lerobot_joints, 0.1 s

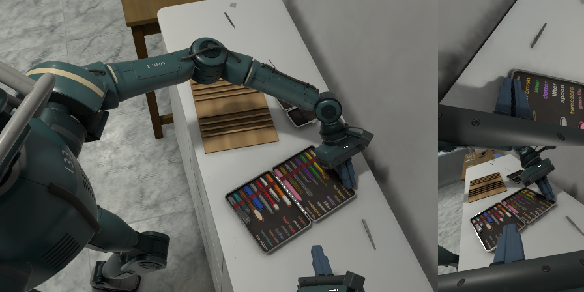R joints 75 11 -68 43 -49 75 -82, 581 47 927, -19 89 -40, 98 21 1, 0. L joints 78 41 -92 51 123 -47 -55, 675 282 811, 44 -49 -75, -75 -66 0, 3. Torso joints 311. Base. Camera 422 -244 1747, -8 52 -85, 99 16 1
{"right_j1.pos": 74.7, "right_j2.pos": 10.8, "right_j3.pos": -68.2, "right_j4.pos": 43.0, "right_j5.pos": -49.1, "right_j6.pos": 75.1, "right_j7.pos": -82.1, "right_grip.pos": 0, "left_j1.pos": 78.4, "left_j2.pos": 40.7, "left_j3.pos": -92.2, "left_j4.pos": 50.7, "left_j5.pos": 122.8, "left_j6.pos": -47.5, "left_j7.pos": -54.7, "left_grip.pos": 2, "t1.pos": 311.3, "forward.pos": 0.0, "left.pos": 0.0, "turn_left.pos": 0.0}

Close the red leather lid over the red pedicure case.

{"right_j1.pos": 74.7, "right_j2.pos": 10.9, "right_j3.pos": -68.2, "right_j4.pos": 43.1, "right_j5.pos": -49.1, "right_j6.pos": 75.0, "right_j7.pos": -82.0, "right_grip.pos": 0, "left_j1.pos": 79.0, "left_j2.pos": 41.2, "left_j3.pos": -92.9, "left_j4.pos": 52.0, "left_j5.pos": 121.7, "left_j6.pos": -46.6, "left_j7.pos": -53.6, "left_grip.pos": 0, "t1.pos": 311.3, "forward.pos": -0.1, "left.pos": 0.0, "turn_left.pos": 0.0}
